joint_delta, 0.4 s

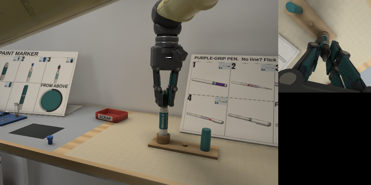R joints 118 28 73 102 -67 -82 -171, 699 1 140, 0 0 -100, -87 50 0, 18. Torso joints 406. Camera 272 -453 269, 59 79 -18, 81 -59 2

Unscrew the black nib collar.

R499501497504497505502522
